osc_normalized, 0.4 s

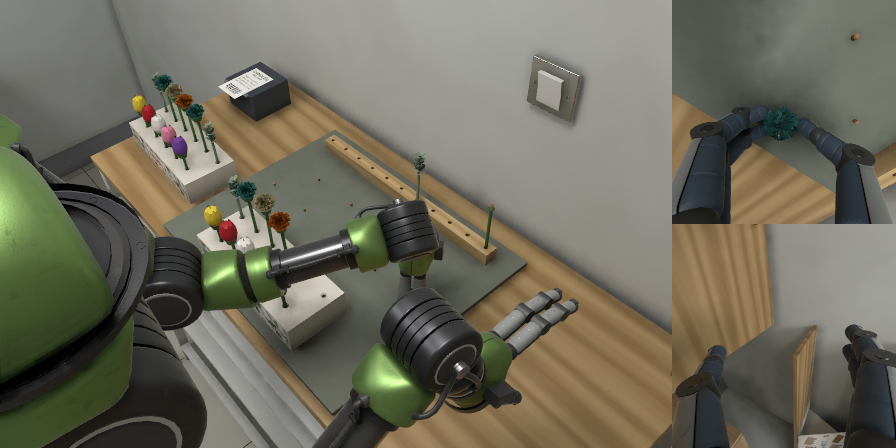R 521 -259 234, 88 -6 -47, 47 4 88, 126, tips 0 -75 146, 12 74 147, -12 74 147. L 583 13 44, 0 0 -100, 82 58 0, 30, tips 0 22 144, 12 -25 146, -12 -24 147. Base. Camera 103 -487 909, 39 59 -70, 78 -62 -8

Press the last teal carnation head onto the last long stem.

[0.000, 0.000, 0.000, 0.000, 0.000, 0.000, -1.00, 0.000, 0.000, 0.000, 0.000, 0.000, 0.000, 0.000, 0.000, 0.000, 0.315, -0.006, 0.375, 0.000, 0.000, 0.000, 0.77, 0.000, 0.000, 0.000, 0.000, 0.000, 0.000, 0.000, 0.000, 0.000, 0.000, 0.000, 0.000]
